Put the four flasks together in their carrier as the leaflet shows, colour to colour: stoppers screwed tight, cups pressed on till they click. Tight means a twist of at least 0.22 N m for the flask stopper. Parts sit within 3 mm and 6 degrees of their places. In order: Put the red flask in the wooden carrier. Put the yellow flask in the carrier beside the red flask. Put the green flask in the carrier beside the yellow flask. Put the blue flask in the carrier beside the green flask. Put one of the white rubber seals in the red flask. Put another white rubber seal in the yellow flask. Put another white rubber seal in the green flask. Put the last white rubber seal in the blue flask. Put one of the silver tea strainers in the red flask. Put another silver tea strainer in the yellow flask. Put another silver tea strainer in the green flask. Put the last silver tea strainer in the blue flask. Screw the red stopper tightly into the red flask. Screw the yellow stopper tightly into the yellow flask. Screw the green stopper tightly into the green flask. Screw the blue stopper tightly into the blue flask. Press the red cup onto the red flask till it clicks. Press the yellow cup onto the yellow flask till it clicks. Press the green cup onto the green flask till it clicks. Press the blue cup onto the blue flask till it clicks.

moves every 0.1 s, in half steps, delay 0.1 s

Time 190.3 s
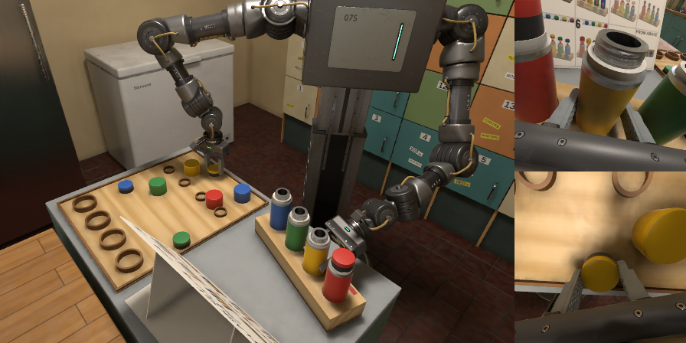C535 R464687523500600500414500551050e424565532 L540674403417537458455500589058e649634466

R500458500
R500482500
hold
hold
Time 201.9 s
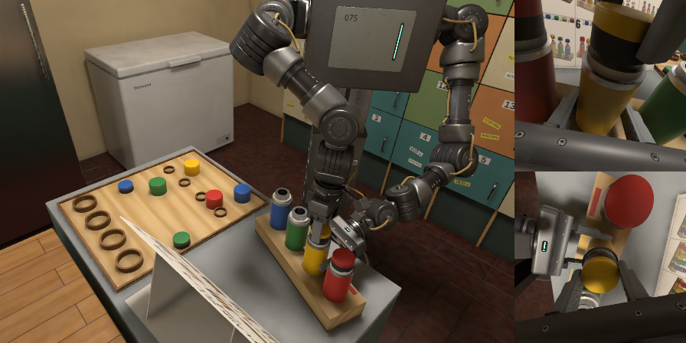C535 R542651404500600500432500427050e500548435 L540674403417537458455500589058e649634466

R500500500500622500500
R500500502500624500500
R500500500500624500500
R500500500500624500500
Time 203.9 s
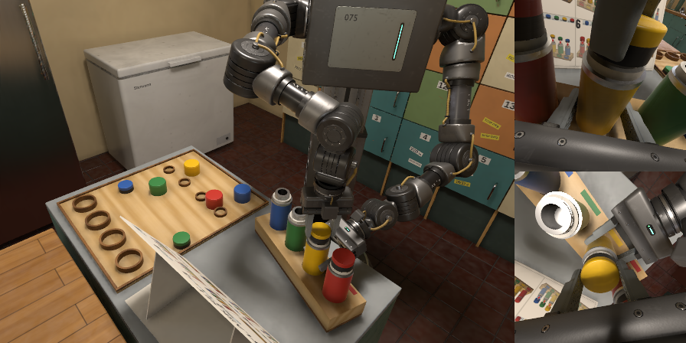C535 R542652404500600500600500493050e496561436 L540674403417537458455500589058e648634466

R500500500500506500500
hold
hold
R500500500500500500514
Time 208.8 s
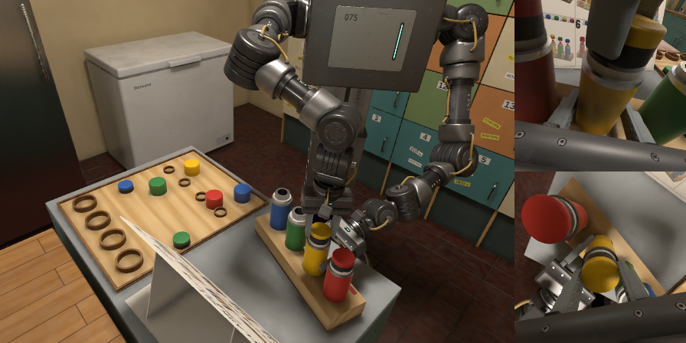C535 R542652404500600500403500523050e497557435 L540674403417537458455500589058e648634466

R500502500500622500500e502504498
R500502500500624500500e504496498
R500502500500624500500
R500502500500624500500e500504500
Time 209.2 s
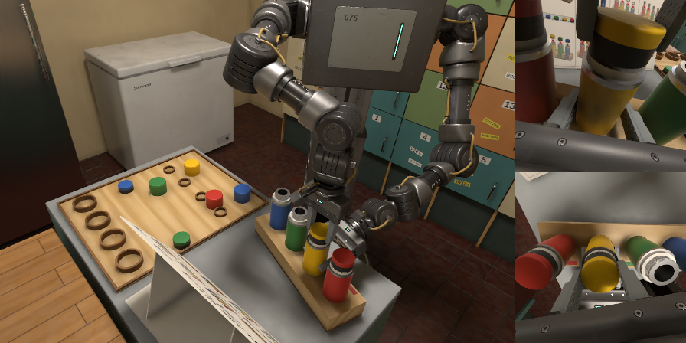C535 R542652404500600500451500587050e496558436 L540674403417537458455500589058e648633466

R500502500502624500500e502498500
R502502500502624500500e506496498
R502502500500624500500e504500498
R500502500500622500500e500502500
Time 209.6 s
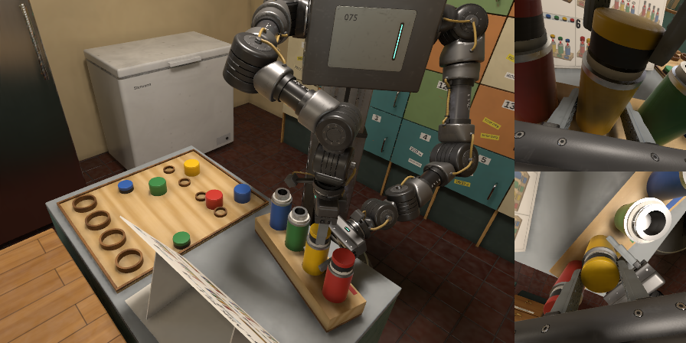C535 R542652404500600500531500595050e497558435 L540674403417537458455500589058e648634466

R500502500500622500500e502498500
R500502500500624500500
R500502500500624500500e496516502
R500502500500622498500
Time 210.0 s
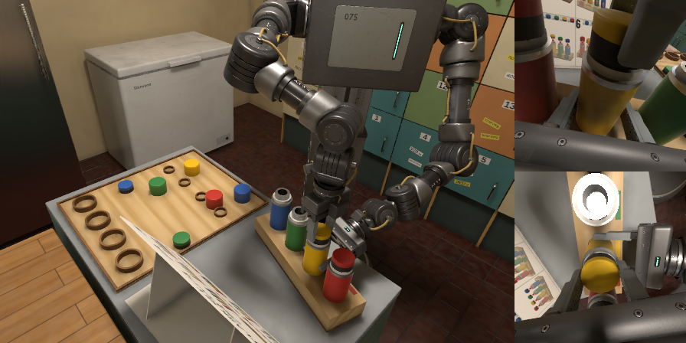C535 R542652404500600500591501541050e497559436 L540674403417537458455500589058e648633466

R500502500500598498500
R500502500500556500500
hold
hold
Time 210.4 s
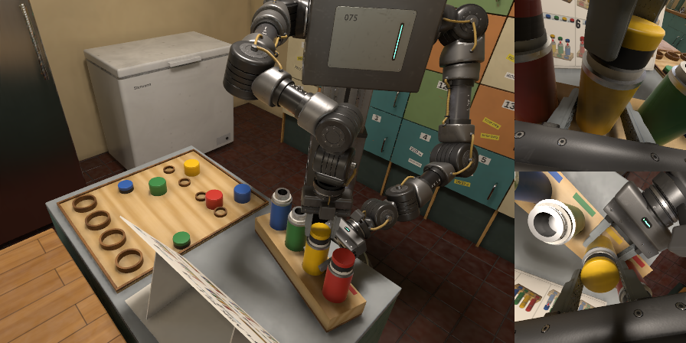C535 R542652404500600500599500487050e496562436 L540674403417537458455500589058e648634466

hold
R500502500500500498514
R500502500500500500511
hold
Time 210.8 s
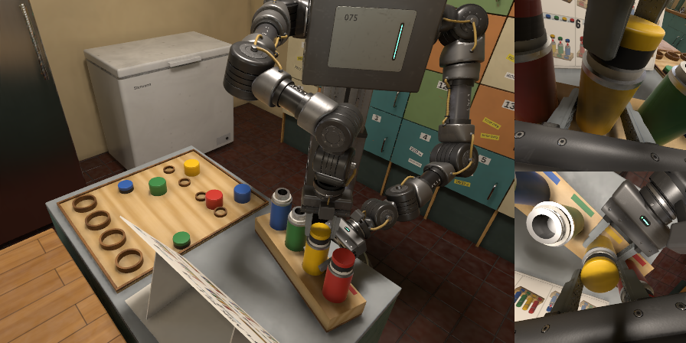C535 R542652404500600500599500487057e496562436 L540674403417537458455500589058e648634466

R500500500500498500500
R500498500500476498500
R500498500500434498500e500480498
R500500500500400500500
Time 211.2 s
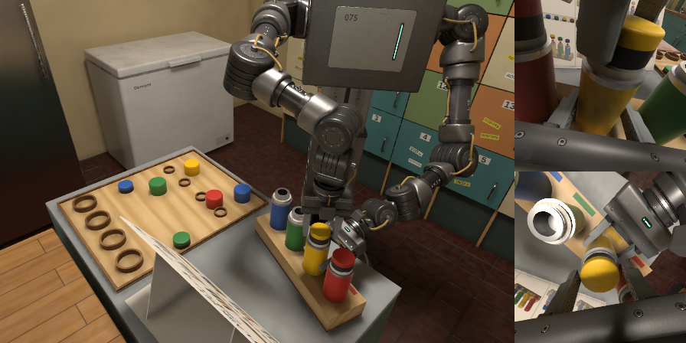C535 R542652404500600500600500505061e496561436 L540674403417537458455500589058e648634466

R502500500500386500500
R502500502500384500500
R500498500500384500500e510472496
R498498500500384500500
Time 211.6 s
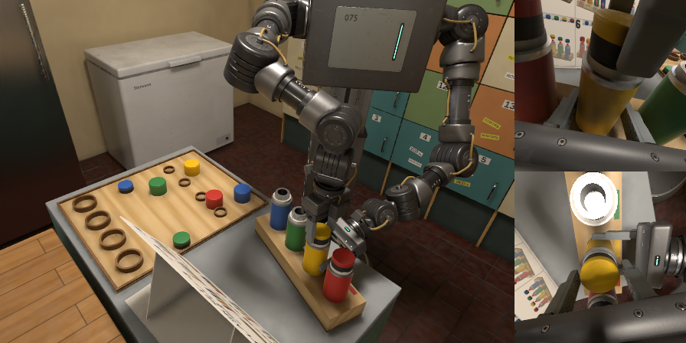C535 R542652404500600500568500573061e497556435 L540674403417537458455500589058e649634466

R500500500500384500500e516466493
R500500500500384500500
R500498500500384500500
R500500500500382500500
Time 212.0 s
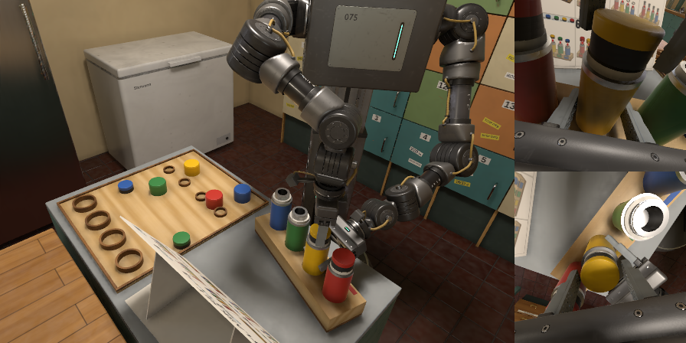C535 R542652404500600500497500600061e500550435 L540674403417537458455500589058e648634466

R500500500500384500500e514468497
R500500500500382500500
R500498500500382500500e508486500
R500500502500384500500e496500500
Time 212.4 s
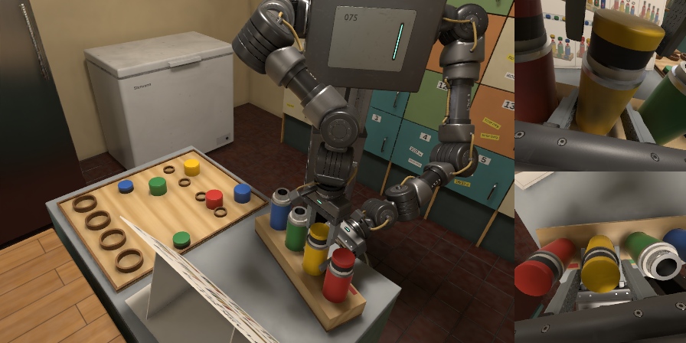C535 R542652404500600500427499568061e503545434 L540674403417537458455500589058e648634466

R498500500500384498500
R498500500500384498500e498496500
R500498500500384500500e500504500
R502500500500384500500
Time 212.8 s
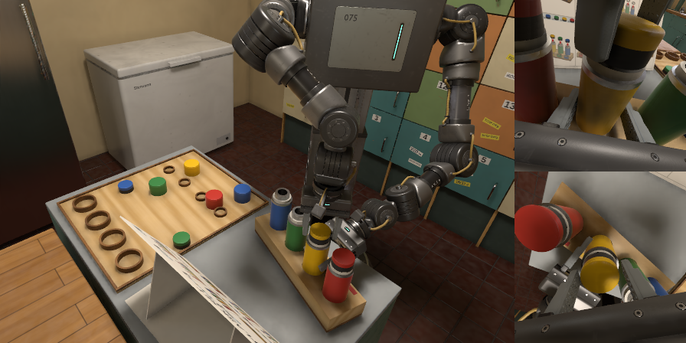C535 R542652404500600500400500498061e503545434 L540674403417537458455500589058e648634466

R500500500500384500500e500504500
R500500500500382498500
R500500500500382498500e492502500
R500498500498384500500e498500500
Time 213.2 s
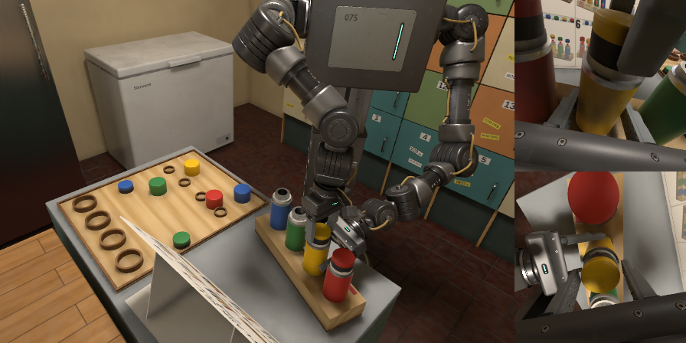C535 R542652404500600500431501427061e503545434 L540674403417537458455500589058e648634466

R500500500498386500500e496504500
R500500500500408500500
R500500500500448500500
hold
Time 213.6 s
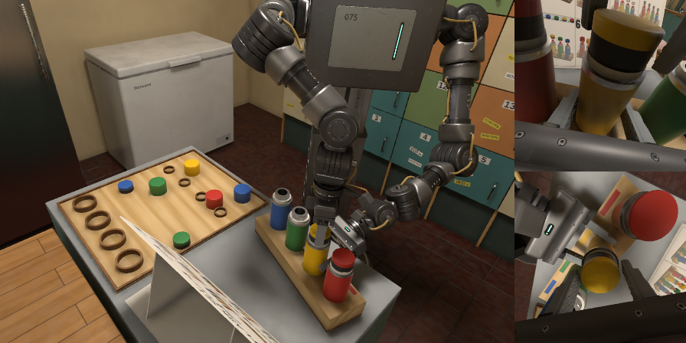C535 R542652404500600500485500401061e503545434 L540674403417537458455500589058e648634466

hold
R500500500500500500460
R500500500500500500460
R500500500500500500460
hold
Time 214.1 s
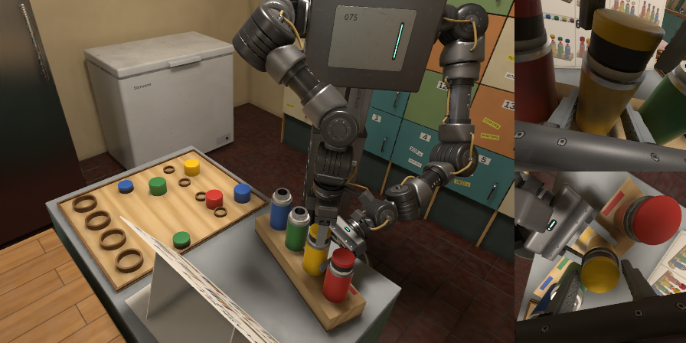C535 R542652404500600500486500401053e503545434 L540674403417537458455500589058e648634466

R500500500500502500490
R500500500500502500490
R500500500500500500490
hold
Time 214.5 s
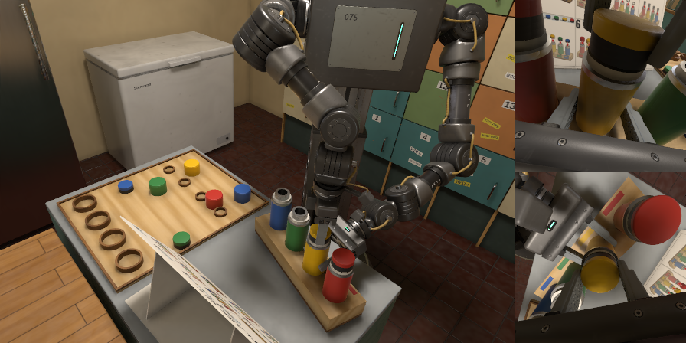C535 R542652404500600500486500401050e503545434 L540674403417537458455500589058e648634466

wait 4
R500500500500546500500
R500500500500592500500
R500500500500622500500
R500500500500622500500
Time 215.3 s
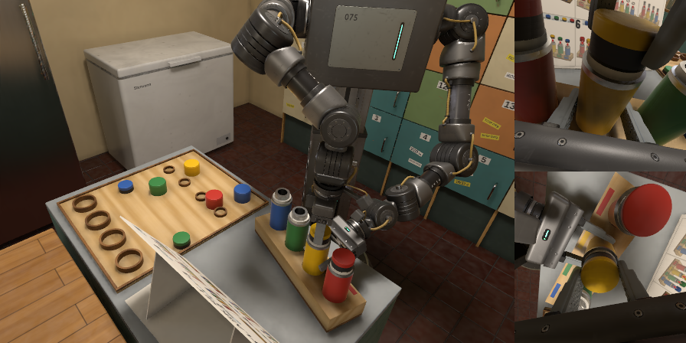C535 R542652404500600500450500413050e501548434 L540674403417537458455500589058e648634466

R500500500500624500500
R500500500500624500500
R500500500500624500500
R500500500500622500500e492522502
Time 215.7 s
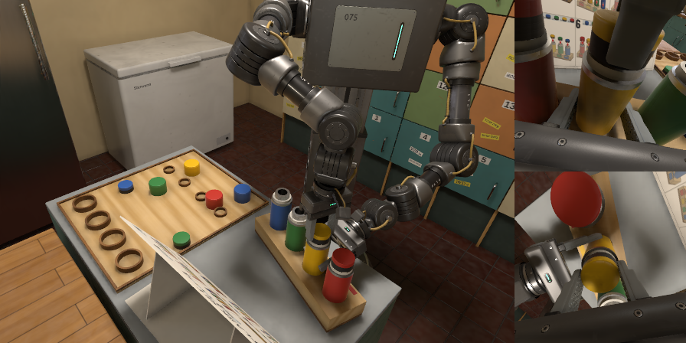C535 R542652404500600500402500479050e498555435 L540674403417537458455500589058e648634466

R500500500500624500500
R500500500500624500500e494516502
R500500500500622500500e494514502
R500500500500622500500e496502502
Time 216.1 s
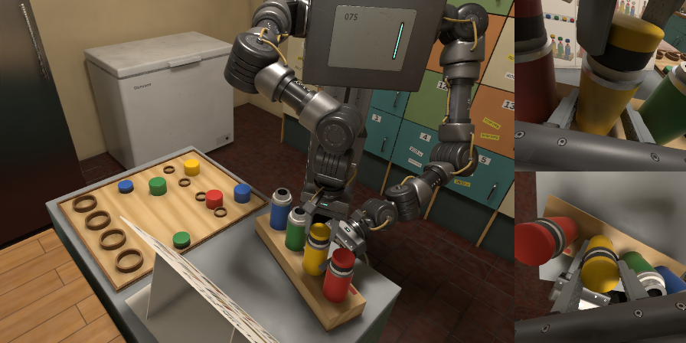C535 R542652404500600500418500557050e497558435 L540674403417537458455500589058e648634466

R500500500500624500500e502502498
R502500500500624500500e502494500
R502500500500624500500
R500500500500622500500e502498498
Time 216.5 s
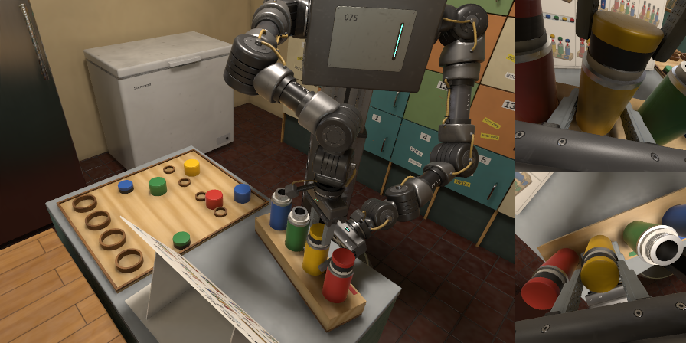C535 R542652404500600500487500599050e497559435 L540674403417537458455500589058e648633466

R500500500500622500500
R500500500500624500500e496506502
R500500500500624500500e502506498
R500500500500624500500e500502500
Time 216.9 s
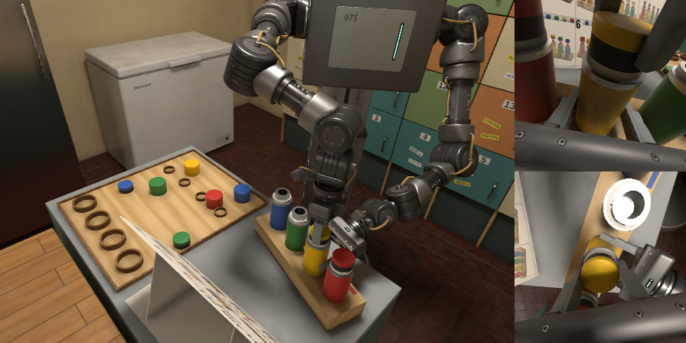C535 R542653404500600500564500577050e496560436 L540674403417537458455500589058e648634466

R500500502500624500500e498500500
R500500500500616500500
R500500500500578500500
hold
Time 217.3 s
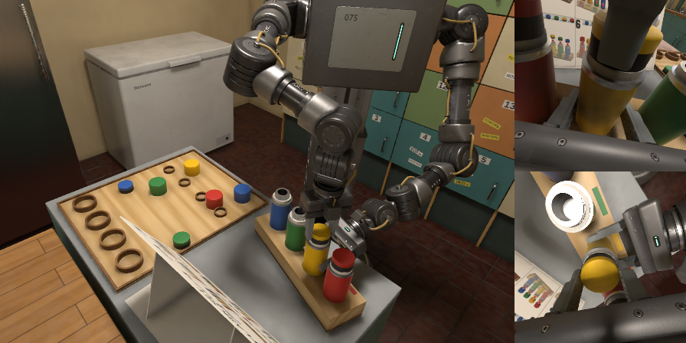C535 R542653404500600500600500509050e496561436 L540674403417537458455500589058e649634466

R500500500500510500500
hold
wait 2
R500500502500502500514 L502500500500496500517
R500500502500502500511
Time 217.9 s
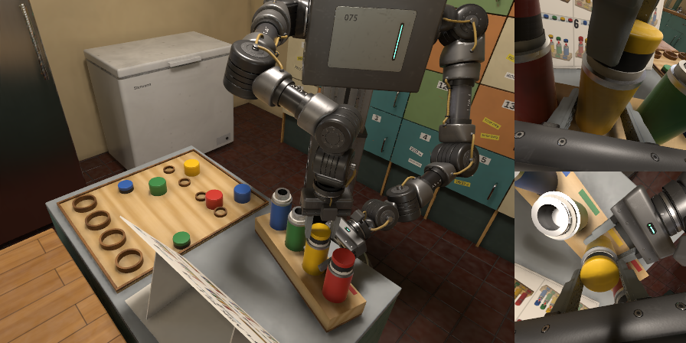C535 R542653404500600500600500502050e496561436 L540674403416537459456500590058e649634466

hold
hold
hold
hold
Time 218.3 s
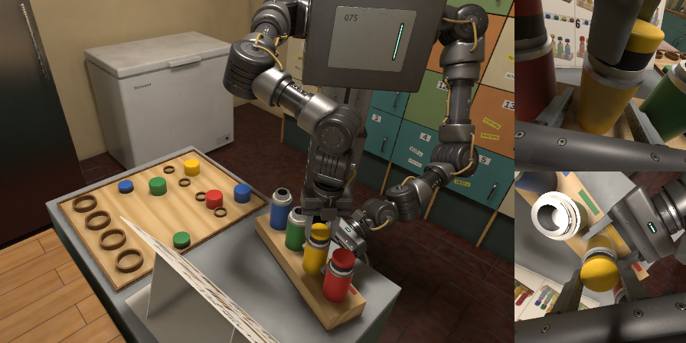C535 R542653404500600500600500502050e496561436 L540674403417537458455500589075e649634466

hold
hold
R500490500 L508496504
R500474500e498476498 L520490511
R492462502500496500500e492454498 L539484518
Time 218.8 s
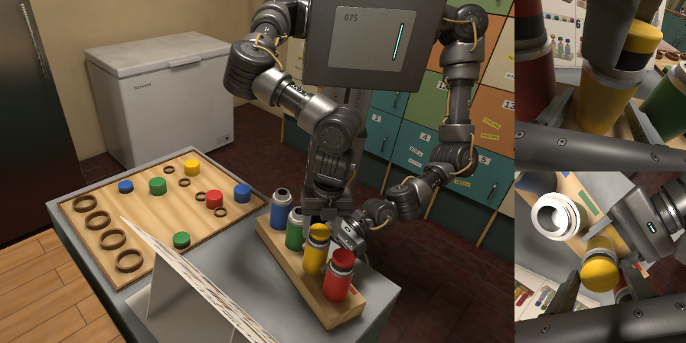C535 R542652404500600500600500501061e496560436 L541673403417537458455500589075e651634467

R478460507500486500500e476448505 L551476528500500500500
R453466516500464500500e452456510 L550476540
R425474525500440500500e429462521 L534478557e537508518
R407486532500420500500 L507484570e532512539
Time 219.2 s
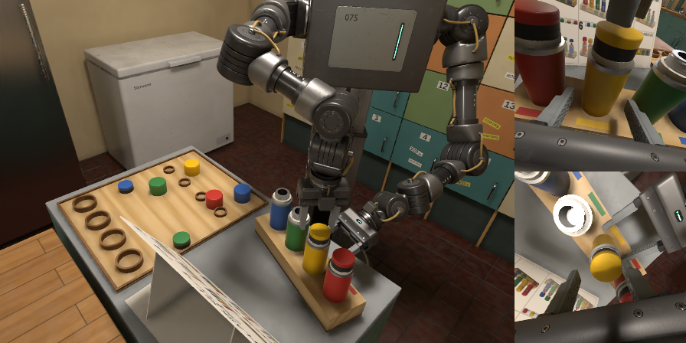C535 R536645406500600500599500517061e488551438 L550669409417537458455500589075e662635472

R403498532502412500500 L483490575
R409510530502408500500 L469496575
R417516526500408500500 L469496563
R421524525500406500500 L476500551
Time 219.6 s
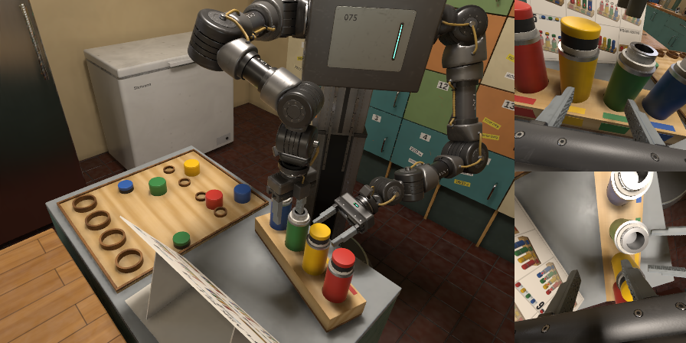C535 R518645412500600500573500569061e473548444 L547667423417537458455500589075e662639480

R427528523500406500500 L482502537
R429532521500406500500 L489500522
R431534521500406500500
R433536521500408500500
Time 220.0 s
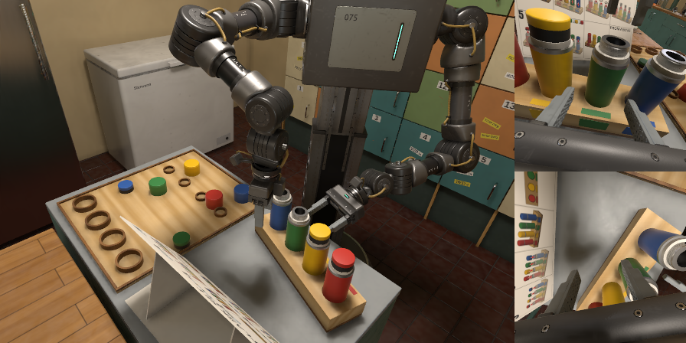C535 R504650416500600500518500598061e463548450 L544667430417537458455500589075e660640483

R435536521500406500500 L500500500
R435534521500406500500e455526534 Le500500500
R433534521498406500500e454530538
R433534523498408500500e454532542
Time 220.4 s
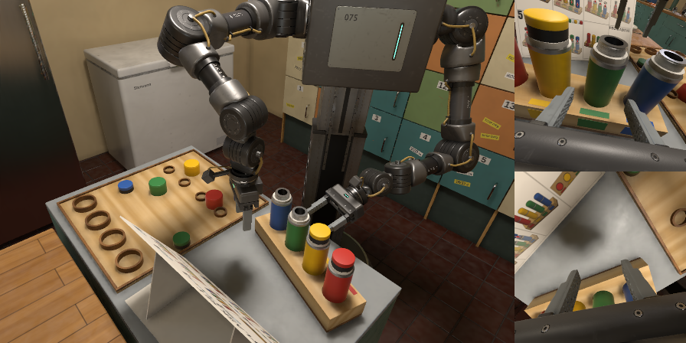C535 R491657420500600501456500590061e455552456 L544667430417537458455500589075e660640483

R431532521498408500500e460524538
R431532523500406500500e460528542
R429534523500406500500e464522540
R427532523500406500500e464522544
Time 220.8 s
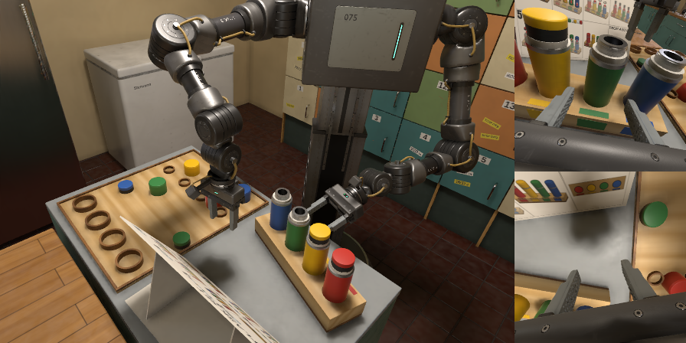C535 R478664425500600500412500548061e447557464 L544667430417537458455500589075e660640483

R423536525500406500500e470520537
R419536527500408500500e468524543
R415540528498408500500e468528547
R419542525498414500500e474530541
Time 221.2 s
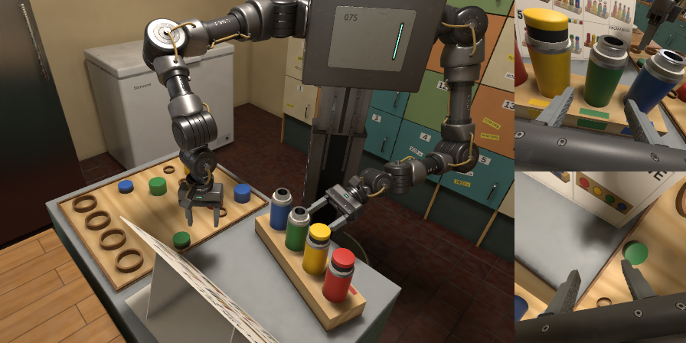C535 R462671429500600501401500488061e441562472 L544667430417537458455500589075e660640483

R429544525500426500500e483524531
R447540518500446500500e493518516
R466534509500468500500
R484524505500486500500
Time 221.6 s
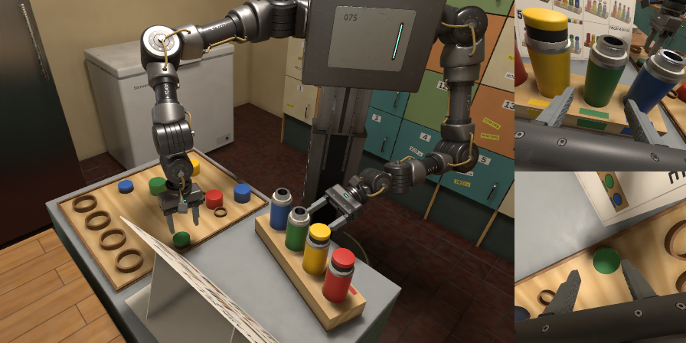C535 R449679434500600501416501446061e439566476 L544667430417537458455500589075e660640483

hold
L500500500
hold
hold
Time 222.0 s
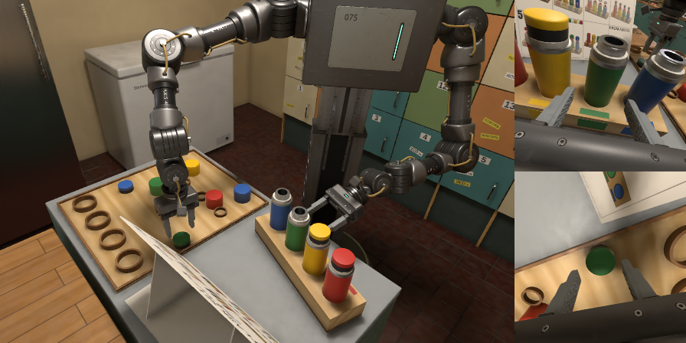C535 R448681434500600501418501443061e440567476 L544667430417537458455500589075e660640483

R500510500 L488506495
R500520500 L475512487
R500532500 L459518480
R500536498 L453520476
R500536500 L453520478
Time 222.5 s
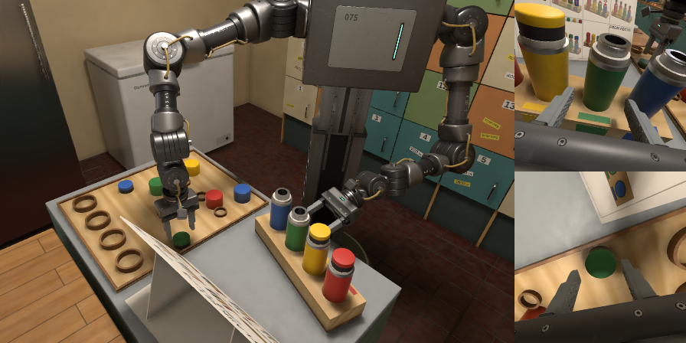C535 R448685434500600501418501443061e441571474 L538670427417537458455500589075e653640481

R500530500498500502500 L461518482
R500524502 L469514485
R502520500 L478510489
L486506493
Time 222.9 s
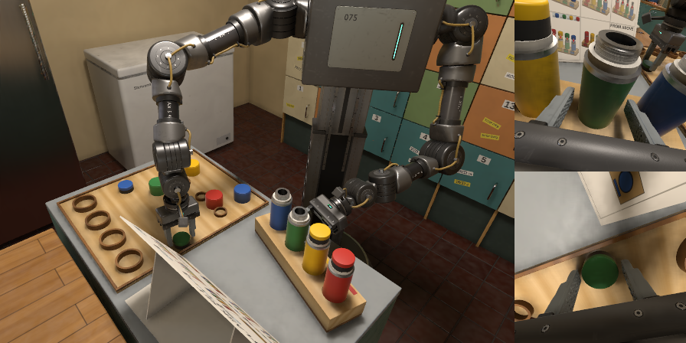C535 R448691434500600500418500443061e443574474 L531673424417537458455500589075e645640479

R500504500
hold
R500500500500500500460 L502500500500500500460
R500500500500500500460 L502500500500500500460
